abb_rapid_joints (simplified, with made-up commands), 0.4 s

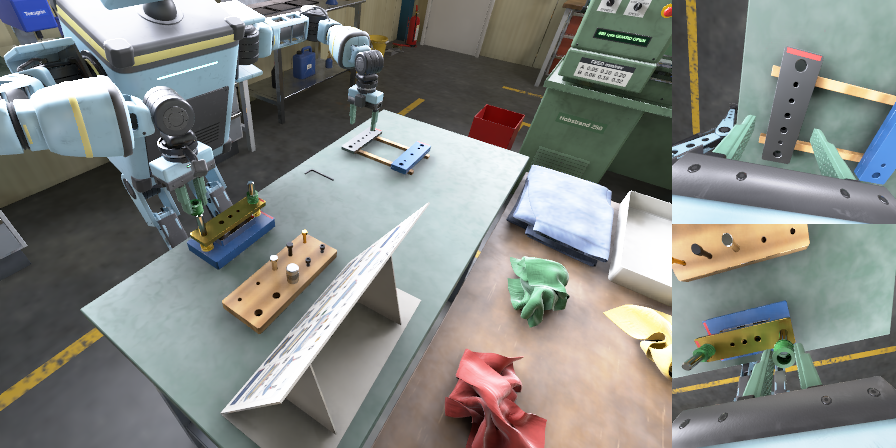R joints 130 49 -105 127 -80 82 73, 379 -195 166, 0 0 -100, 5 -100 0, 28. L joints 99 97 -88 115 87 -81 -68, 333 518 80, 0 0 -100, 100 5 0, 74. Torso joints 458. Base. Camera 975 -494 660, -44 60 -67, 78 62 4
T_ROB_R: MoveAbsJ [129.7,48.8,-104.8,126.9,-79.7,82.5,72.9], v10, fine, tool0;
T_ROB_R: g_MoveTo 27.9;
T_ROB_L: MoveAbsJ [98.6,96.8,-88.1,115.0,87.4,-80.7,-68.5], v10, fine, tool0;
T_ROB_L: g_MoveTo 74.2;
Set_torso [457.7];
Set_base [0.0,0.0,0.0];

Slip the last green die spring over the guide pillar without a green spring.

T_ROB_R: MoveAbsJ [129.0,48.7,-105.2,127.0,-80.6,82.0,73.2], v20, fine, tool0;
T_ROB_R: g_MoveTo 0.0;
T_ROB_L: MoveAbsJ [98.7,96.7,-88.1,115.0,87.4,-80.8,-68.5], v10, fine, tool0;
